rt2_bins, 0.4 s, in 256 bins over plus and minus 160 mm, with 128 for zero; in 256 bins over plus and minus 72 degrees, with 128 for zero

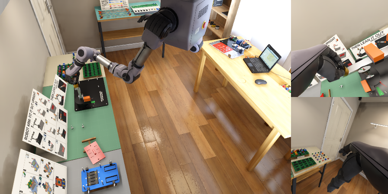R 473 -278 1247, 43 27 -86, 90 -22 38, 96, tips 15 -12 123, 26 105 124, 5 106 125, -16 106 122, -40 102 103. L 551 422 1107, -1 0 -100, -56 -83 0, 14, tips 15 -33 124, 22 -60 125, 5 -65 125, -12 -57 122, -30 -58 110. Base. Camera -427 1020 1947, 41 -60 -69, -83 -56 0

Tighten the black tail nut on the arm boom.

0 128 128 128 128 128 128 0 128 128 128 128 128 128 128 128 128 128 128 128 128 128 128 128 128 128 128 128 83 254 128 128 128 128 128 128 128 128 128 128 128 128 128 128 128 128 128 128
